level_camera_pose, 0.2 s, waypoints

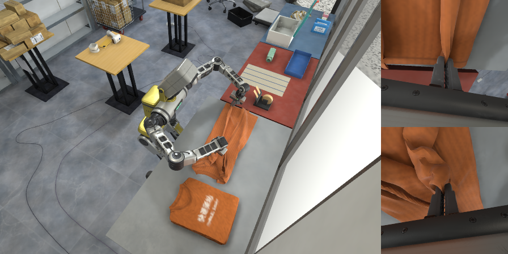R 171 1323 812, -9 94 33, -77 -27 58, 4. L 342 1359 1256, -25 96 12, -84 -28 46, 4. Base. Camera 1391, 1 80 60, 100 -1 0
R543831453491594533423473558004 L586840564475596512416472546004 B500500500

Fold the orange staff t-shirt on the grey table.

R545834452492594533423473558000
